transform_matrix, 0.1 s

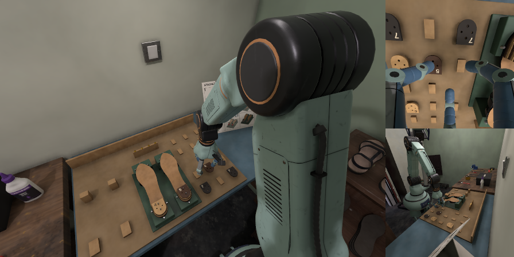R 362 -84 89, -1 2 -100, 44 90 1, 58, tips 0 -37 146, 32 19 146, -32 19 146. Base. Camera 43 167 676, 63 -38 -68, -52 -86 0
matrix: -0.897 0.442 -0.008 0.362 0.442 0.897 0.016 -0.084 0.014 0.010 -1.000 0.089; gripper: 0.058; thumb: 0.000 -0.037 0.146; index: 0.032 0.019 0.146; middle: -0.032 0.019 0.146
base: 0.000 0.000 0.000

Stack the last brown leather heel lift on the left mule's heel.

matrix: -0.877 0.481 -0.005 0.372 0.481 0.877 0.004 -0.113 0.006 0.001 -1.000 0.066; gripper: 0.059
